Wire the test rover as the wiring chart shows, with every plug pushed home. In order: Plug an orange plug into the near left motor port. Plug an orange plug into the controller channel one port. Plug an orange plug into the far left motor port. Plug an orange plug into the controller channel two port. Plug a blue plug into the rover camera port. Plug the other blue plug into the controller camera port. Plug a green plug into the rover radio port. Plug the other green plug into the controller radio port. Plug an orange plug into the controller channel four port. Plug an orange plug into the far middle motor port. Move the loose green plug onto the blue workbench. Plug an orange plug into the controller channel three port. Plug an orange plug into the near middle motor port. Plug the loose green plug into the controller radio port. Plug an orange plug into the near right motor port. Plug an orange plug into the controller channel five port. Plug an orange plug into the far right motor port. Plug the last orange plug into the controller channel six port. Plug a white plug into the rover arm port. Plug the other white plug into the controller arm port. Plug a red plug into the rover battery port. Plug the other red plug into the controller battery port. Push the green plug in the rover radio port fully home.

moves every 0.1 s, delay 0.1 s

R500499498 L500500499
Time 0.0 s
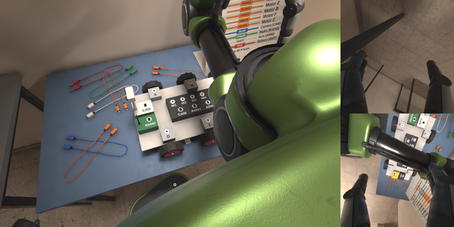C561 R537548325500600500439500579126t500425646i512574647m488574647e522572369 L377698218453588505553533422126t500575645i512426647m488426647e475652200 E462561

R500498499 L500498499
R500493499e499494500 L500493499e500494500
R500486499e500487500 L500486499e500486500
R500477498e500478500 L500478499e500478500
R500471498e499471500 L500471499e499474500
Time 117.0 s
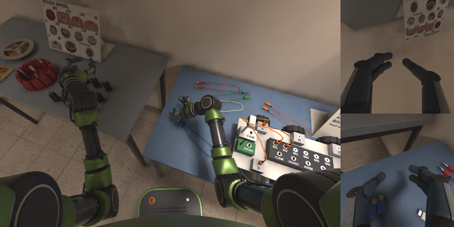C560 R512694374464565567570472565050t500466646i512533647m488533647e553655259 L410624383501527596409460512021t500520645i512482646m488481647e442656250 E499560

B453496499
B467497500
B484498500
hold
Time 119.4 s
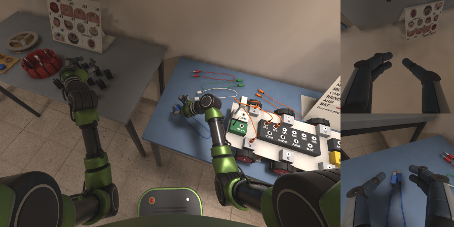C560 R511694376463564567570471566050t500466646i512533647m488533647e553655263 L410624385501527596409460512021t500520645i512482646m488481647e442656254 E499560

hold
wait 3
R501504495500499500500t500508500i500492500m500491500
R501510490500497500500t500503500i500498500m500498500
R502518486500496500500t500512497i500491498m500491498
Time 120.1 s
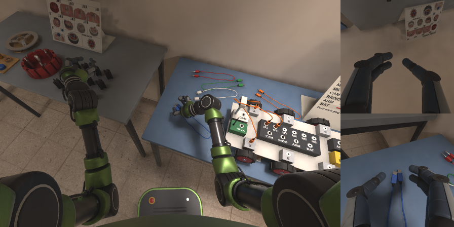C560 R511695375463564567569471566044t500469646i512530647m488530647e553655263 L410624385501527596409460512021t500520645i512482646m488481647e442656254 E499560

R502523487500496500500t500505500i500495500m500494500
R501525490500497500500t500504500m500495500
R501524493t500502501i500497501m500496500
R501519496t500501500i500499500m500499500
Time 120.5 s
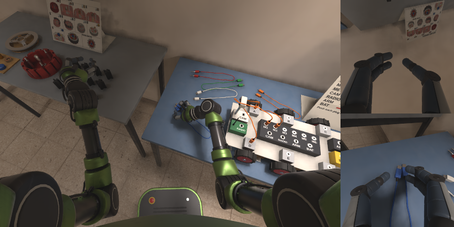C560 R512701372460564566567471569032t500476645i512525646m488524647e553656261 L410624385501527596409460512021t500520645i512482646m488481647e442656254 E499560

R501515497t500511497i500492498m500491498
R501509498t500501500i500497500m500498500
R501505499t500507498i500494499m500494499
R503502501t500496502i500501501m500502501
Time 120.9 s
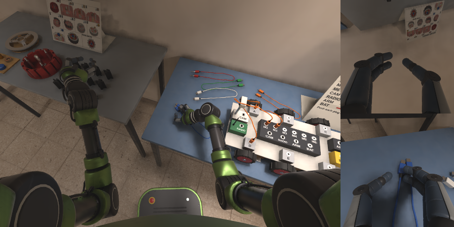C560 R512707371460564565566471569022t500481644i512520646m488519646e553656261 L410624385501527596409460512021t500520645i512482646m488481647e442656254 E499560

R505501503
R508500506
R509500508
R506501509
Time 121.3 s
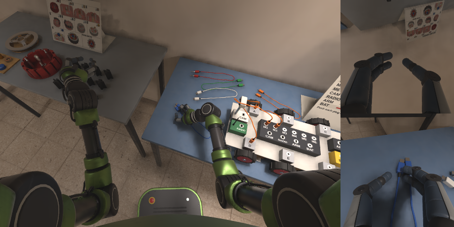C560 R513707372459564565566471569024t500479645i512520646m488520646e553656262 L410624385501527596409460512021t500520645i512482646m488481647e442656254 E499560

R502501509t500498500
R497501507
R494501505t500498501
R492501504
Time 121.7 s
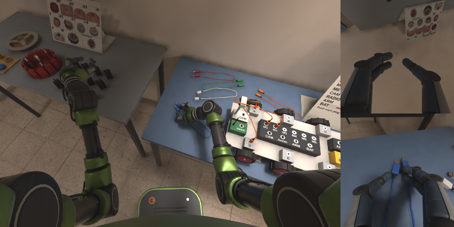C560 R514707375459564565566471569025t500479645i512520646m488520646e553655265 L410624385501527596409460512021t500520645i512482646m488481647e442656254 E499560

R491501503t500497501
hold
R496501501t500496501
hold
